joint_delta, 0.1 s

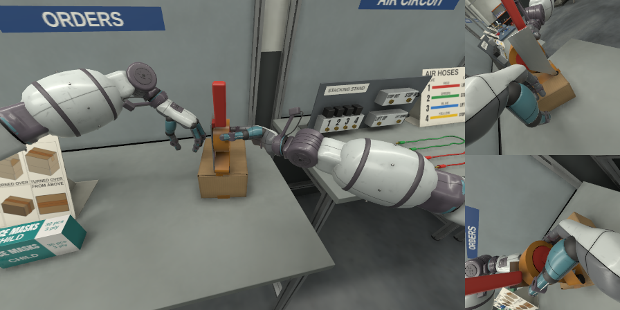R joints 95 51 -73 113 57 -17 126, 758 18 249, 2 100 0, 91 -2 -40, 107, tips 21 -11 153, 30 120 156, 6 113 155. L joints 113 45 -78 85 112 -74 -54, 781 167 184, 0 2 -100, 2 100 2, 41, tips 21 -27 153, 30 -89 155, 6 -88 154. Torso joints 383. Base. Head 0 38. Camera 238 0 566, 79 0 -61, 0 -100 0

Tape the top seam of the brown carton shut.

R493500504501490504500485t496531504i499488501m500491499 L500500500499500500500501t500500500i500500500m500500500 B500500500 E501500
